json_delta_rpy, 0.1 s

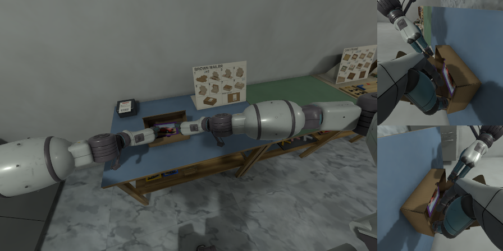R 655 -113 113, 80 0 -60, -1 100 -1, 28, tips 22 33 153, 30 81 155, 6 82 154. L 651 101 114, 80 0 -60, 0 100 0, 32, tips 22 -29 152, 29 -81 154, 6 -81 154. Base. Head -13 48. Camera 190 -18 645, 65 -15 -75, -23 -97 0

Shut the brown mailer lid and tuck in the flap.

{"right": {"position": {"x": -9.0, "y": -0.1, "z": 8.6}, "rotation": {"roll": 0.4, "pitch": 1.9, "yaw": 0.3}, "grip": 0.32, "thumb": {"thumb_x": -1.0, "thumb_y": 0.8, "thumb_z": -0.2}}, "left": {"position": {"x": -8.6, "y": -0.1, "z": 8.1}, "rotation": {"roll": -0.1, "pitch": 1.5, "yaw": 0.0}, "grip": 0.42, "thumb": {"thumb_x": 0.1, "thumb_y": 3.4, "thumb_z": 0.0}, "index": {"index_x": 0.5, "index_y": -3.8, "index_z": 0.0}, "middle": {"middle_x": 0.0, "middle_y": -3.4, "middle_z": -0.8}}}
